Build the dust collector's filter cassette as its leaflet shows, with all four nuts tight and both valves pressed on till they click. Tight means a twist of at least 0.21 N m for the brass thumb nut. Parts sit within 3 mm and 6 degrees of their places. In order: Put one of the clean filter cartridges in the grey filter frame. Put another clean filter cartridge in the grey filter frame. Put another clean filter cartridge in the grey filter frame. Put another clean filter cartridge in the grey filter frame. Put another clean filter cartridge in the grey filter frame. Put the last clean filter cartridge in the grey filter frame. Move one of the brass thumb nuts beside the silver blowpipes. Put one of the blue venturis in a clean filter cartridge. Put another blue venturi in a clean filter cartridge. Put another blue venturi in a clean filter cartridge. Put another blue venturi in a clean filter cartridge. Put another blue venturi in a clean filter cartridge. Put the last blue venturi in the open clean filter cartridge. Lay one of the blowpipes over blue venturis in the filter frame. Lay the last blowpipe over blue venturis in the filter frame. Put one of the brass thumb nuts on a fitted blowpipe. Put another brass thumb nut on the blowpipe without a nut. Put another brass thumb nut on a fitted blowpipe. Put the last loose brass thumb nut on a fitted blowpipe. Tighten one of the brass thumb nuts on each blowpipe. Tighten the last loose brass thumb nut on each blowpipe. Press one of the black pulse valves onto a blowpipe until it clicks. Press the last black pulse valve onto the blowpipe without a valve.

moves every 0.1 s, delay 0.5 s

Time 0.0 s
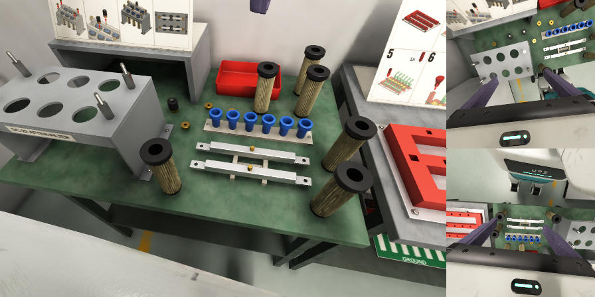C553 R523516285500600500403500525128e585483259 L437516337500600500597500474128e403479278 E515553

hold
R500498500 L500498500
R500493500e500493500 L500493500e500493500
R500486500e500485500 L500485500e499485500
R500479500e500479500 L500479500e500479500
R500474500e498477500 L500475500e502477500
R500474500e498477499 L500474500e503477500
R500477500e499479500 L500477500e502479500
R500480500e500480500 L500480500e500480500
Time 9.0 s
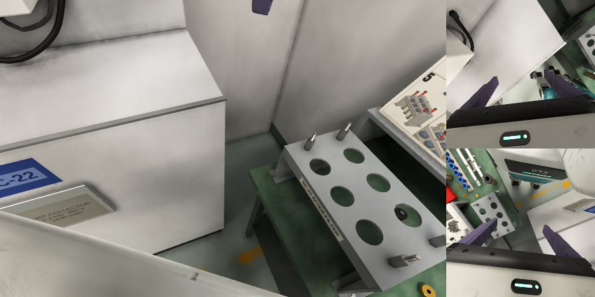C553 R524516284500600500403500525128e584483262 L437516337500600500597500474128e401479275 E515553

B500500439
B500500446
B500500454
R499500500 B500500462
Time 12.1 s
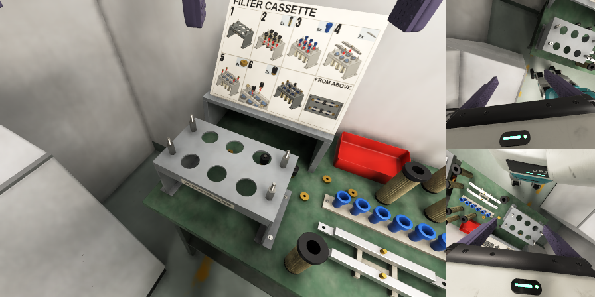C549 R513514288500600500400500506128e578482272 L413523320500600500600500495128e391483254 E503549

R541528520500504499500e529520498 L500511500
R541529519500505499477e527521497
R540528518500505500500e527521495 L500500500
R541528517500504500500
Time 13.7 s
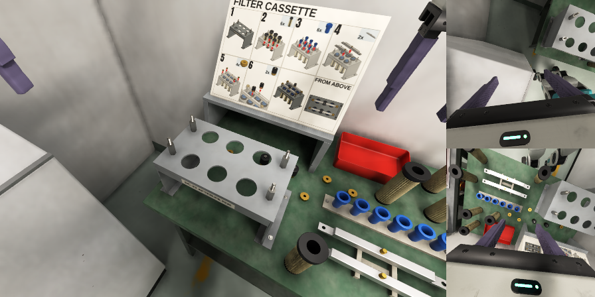C549 R583560318500600500405500531084e623510257 L407547318500600500600500495128e379494250 E503549

R540534504501505500500e506510492
R538535503501504500500
R534537501500504499500
R527537500500504499500
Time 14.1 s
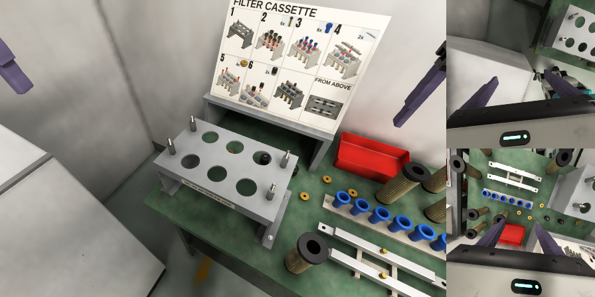C549 R601574322500600500407500538084e628518253 L407547318500600500600500495128e379494250 E503549

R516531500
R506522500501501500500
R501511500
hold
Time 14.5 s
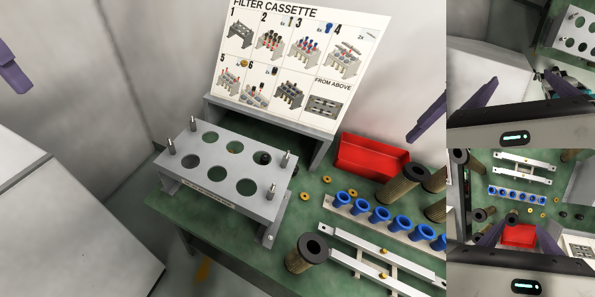C549 R618589323499600500410499544084e631524249 L407547318500600500600500495128e379494250 E503549

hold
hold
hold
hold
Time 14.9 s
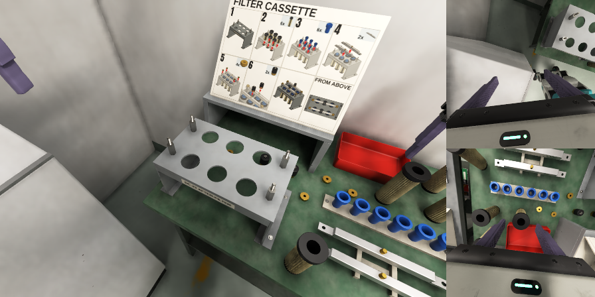C549 R626603323500600500412500548084e632528249 L407547318500600500600500495128e379494250 E503549

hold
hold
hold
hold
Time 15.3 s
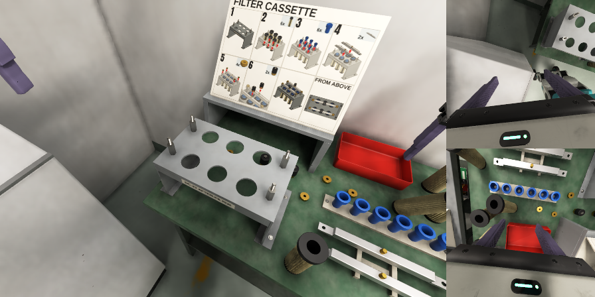C549 R626603323500600500412500548084e632529249 L407547318500600500600500495128e379494250 E503549

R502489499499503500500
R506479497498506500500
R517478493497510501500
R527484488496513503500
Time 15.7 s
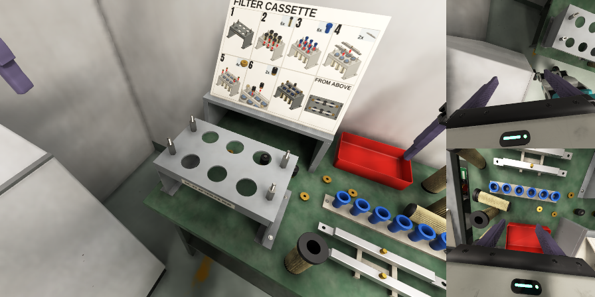C549 R626603323500600500412500548084e632529249 L407547318500600500600500495128e379494250 E503549

R534491484496515504500
R538497483496516503500
R538501483495517503500
R536504484496516504500
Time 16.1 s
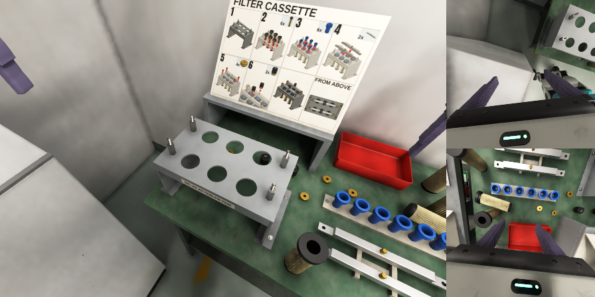C549 R628599323500600499414500552084e632528248 L407547318500600500600500495128e379494250 E503549

R531510487497515503500
R524516490497513503500
R514518495498508502500e497502508
R505517498499504500500
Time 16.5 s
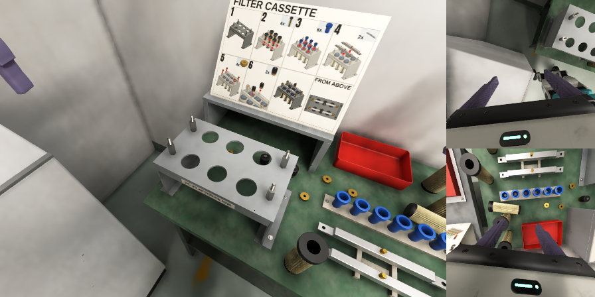C549 R641594316494600494428500569084e633528247 L407547318500600500600500495128e379494250 E503549

R501510500
hold
hold
R500500500
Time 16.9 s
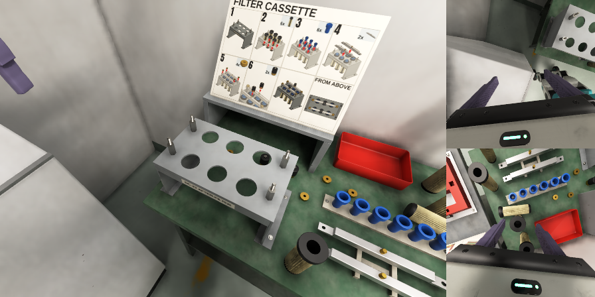C549 R655598310486599491445500584084e632530249 L407547318500600500600500495128e379494250 E503549

R500502500
R501510501
R501518502501499501500
R501521502
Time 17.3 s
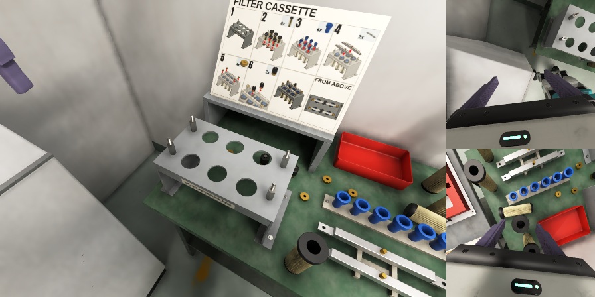C549 R656603310485598490448501586084e632530250 L407547318500600500600500495128e379494250 E503549

R501519501500500500460
R501513500500500500460
R500507500500500500460
R500503500
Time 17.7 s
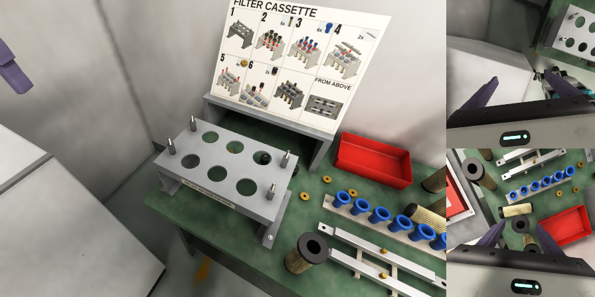C549 R657606310485598490448501586084e632531250 L407547318500600500600500495128e379494250 E503549

R500501500500500500460
R500501500500500500490
R500501500500500500490
R500501500500500500490
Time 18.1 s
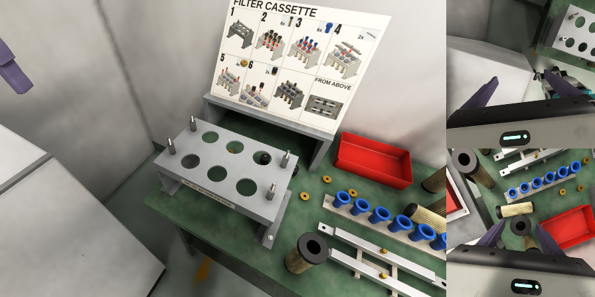C549 R657613310484598491448500585074e631534252 L407547318500600500600500495128e379494250 E503549

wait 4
R500485500
R500469500
R498458501
R494454500
R482457501
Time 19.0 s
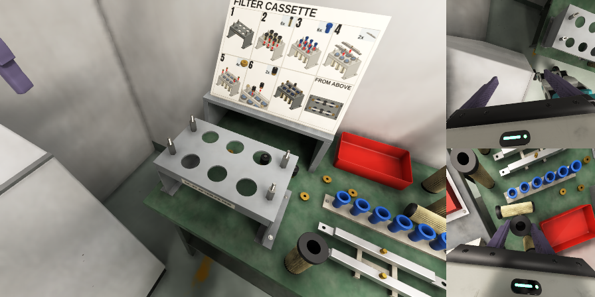C549 R657613311484598491448500585057e631534252 L407547318500600500600500495128e379494250 E503549

R468463502500500500500
R458468502
R454473502e501490491
R451477503
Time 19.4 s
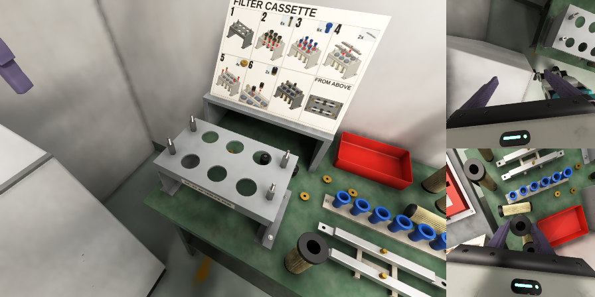C549 R656599311485598491448500585057e632531251 L407547318500600500600500495128e379494250 E503549

R450479503
R449480503
R448481503
R447483503
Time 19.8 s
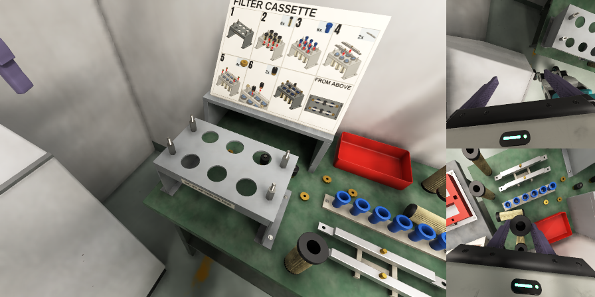C549 R642584312486599491448500585057e633526246 L407547318500600500600500495128e379494250 E503549

R448484503e494488509
R448484503e492485512
R448484503e490485515
R448484504e488485517
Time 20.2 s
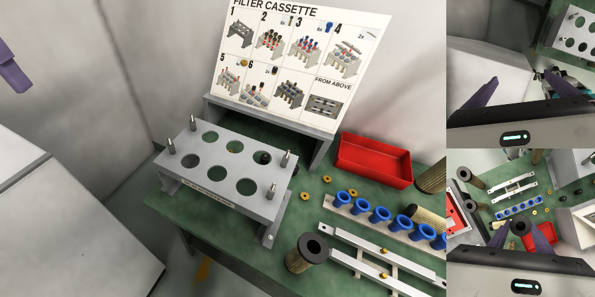C549 R620574313486599491448500585057e632523245 L407546318500600500600500495128e379494250 E503549

R448485503e486485518
R448485503e484484519
R447485503e481483520
R447485503e479483521
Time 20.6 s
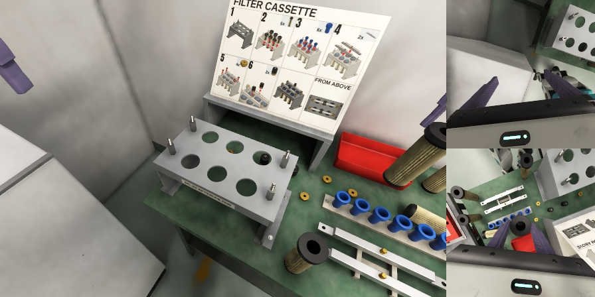C549 R598568314485599491448500585057e630518249 L407547318500600500600500495128e379494250 E503549

R448486503e476483521
R448487503e474483521
R448487503e471484521
R448488503e469485520
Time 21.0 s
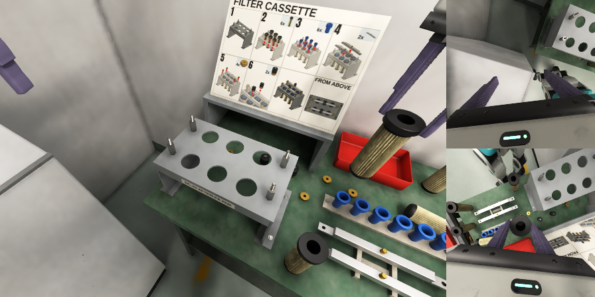C549 R575561315485598491448500585057e624511257 L407547318500600500600500495128e379494250 E503549

R447489503e467486519
R447490503e464487519
R447491503e462489518
R447493503e460491516
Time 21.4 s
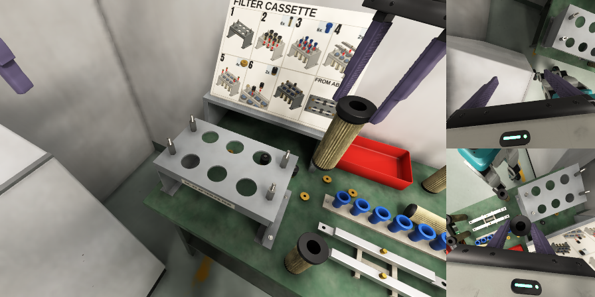C549 R552555316485598490448500585057e613503267 L407547318500600500600500495128e379494250 E503549

R447496503e458493515
R447501503e458496514
R450507503e460499513
R462517503
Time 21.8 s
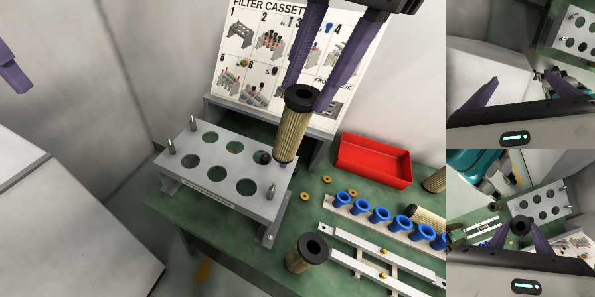C549 R529551318485598490448501585057e598497275 L407547318500600500600500495128e379494250 E503549

R475524502
R489524501
R497519500
R501510500
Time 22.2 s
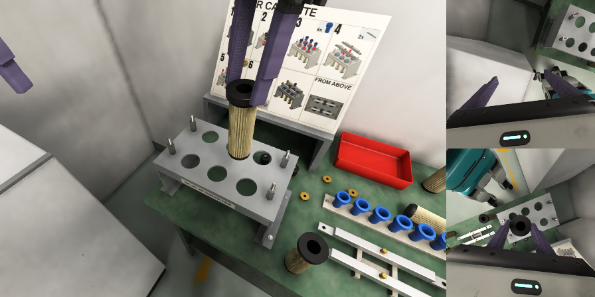C549 R505550319485598490448501585057e579494282 L407546318500600500600500495128e379494250 E503549

R501503500
hold
hold
R500510500
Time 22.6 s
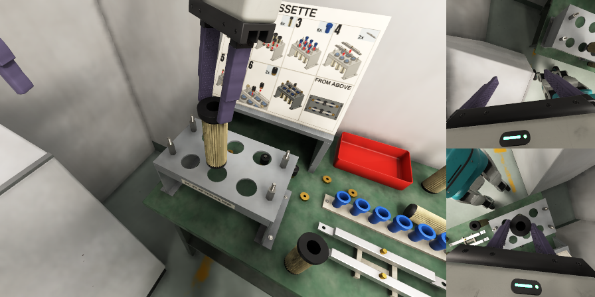C549 R496560319485598491448500585057e570497286 L407547318500600500600500495128e379494250 E503549

R500521500
R500525500
R500525500
R500529500e501508504
R501533500
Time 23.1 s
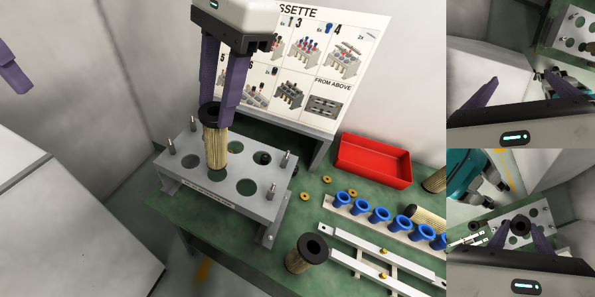C549 R496561320485598491448500585057e571498287 L407547318500600500600500495128e379494250 E503549

R500539500
R500545500
R500548500
R500545500
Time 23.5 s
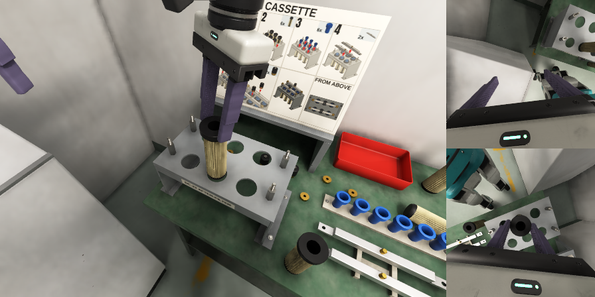C549 R496571319485598491448500585057e572502289 L407547318500600500600500495128e379494250 E503549

R500538499
R500529500500500500514e496510504
R500516500e496504502
R500506500e499503501
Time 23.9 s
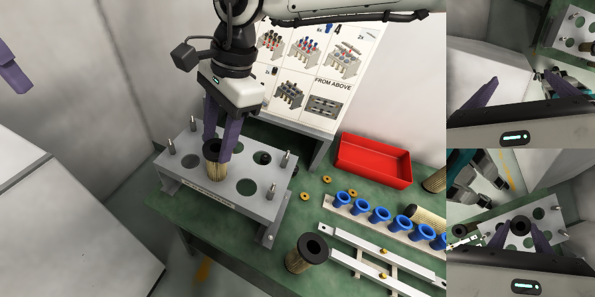C549 R496589320485598491448500585057e572508292 L407547318500600500600500495128e379494250 E503549

R500502500
hold
hold
hold
